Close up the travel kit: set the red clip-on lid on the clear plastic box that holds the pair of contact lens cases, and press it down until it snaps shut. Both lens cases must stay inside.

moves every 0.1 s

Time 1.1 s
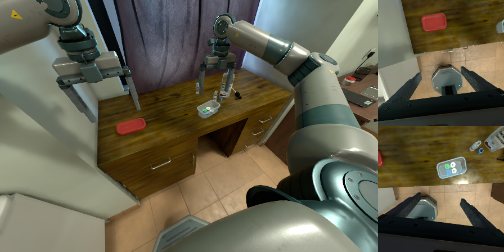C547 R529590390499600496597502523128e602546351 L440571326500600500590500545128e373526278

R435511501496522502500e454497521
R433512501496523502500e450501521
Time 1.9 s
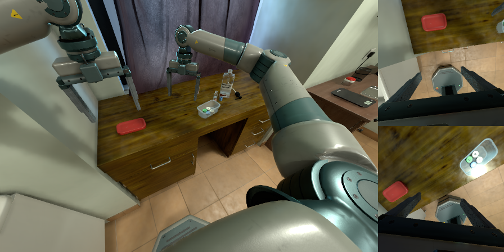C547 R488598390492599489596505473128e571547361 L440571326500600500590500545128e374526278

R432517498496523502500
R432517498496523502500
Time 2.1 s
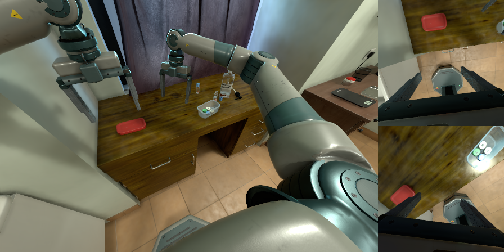C547 R478601390489599487592505461128e563548363 L440571326500600500590500545128e374526278

R432518497496524502500
R432519497496524502500
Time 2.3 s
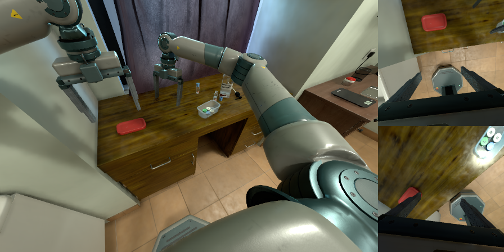C547 R467604390487598486586504449128e555550363 L440571326500600500590500545128e374526278

R432521497497524502500
R433522499497524502500
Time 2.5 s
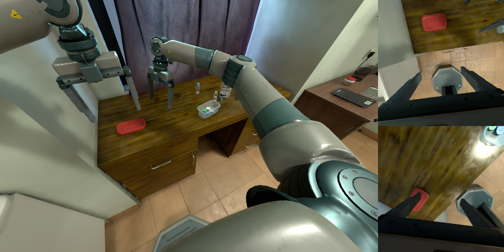C547 R457607389485598486579503438128e546551363 L440571326500600500590500545128e374525278

R434524498497524502500
R435526496496524502500
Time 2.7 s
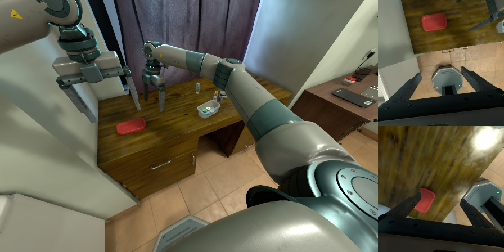C547 R446611389482597486570502429128e537553362 L440571326500600500590500545128e374525278

R436527494497524502500
R438529493497523502500
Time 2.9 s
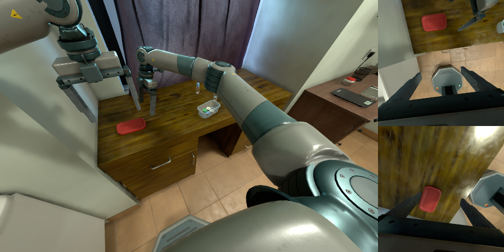C547 R437616388480597486560501420128e529556361 L440571326500600500590500545128e374525278

R443530493497521502500
R448531493498517502500
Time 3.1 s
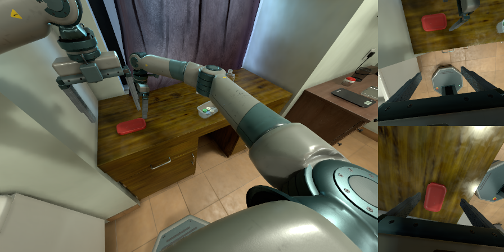C547 R429619392478597487550500414128e522556362 L441569330500600500590500544128e374524283

R455531493499511502500
R463530493500506501500
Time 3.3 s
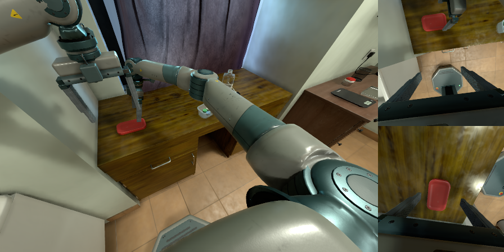C547 R422624391476596487545499411128e515559360 L441569330500600500590500544128e374524283

R471527494
R478523494
